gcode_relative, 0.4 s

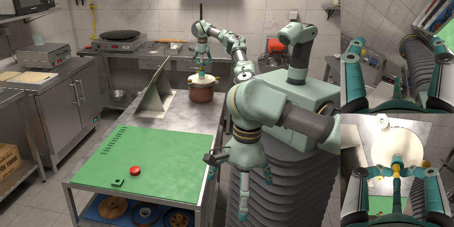R -135 -789 228, 0 0 -100, -34 94 0, 15, tips 0 -18 132, 12 7 132, -13 7 132. L 493 229 303, 0 0 -100, 35 -94 0, 142, tips 0 82 146, 71 -41 147, -71 -41 147. Base. Camera 883 589 779, -43 -77 -46, -86 50 -3

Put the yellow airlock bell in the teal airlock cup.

T1 G91 G1 X-2.1 Y0.4 Z-21.6 A0.0 B0.0 C0.0 S0.6
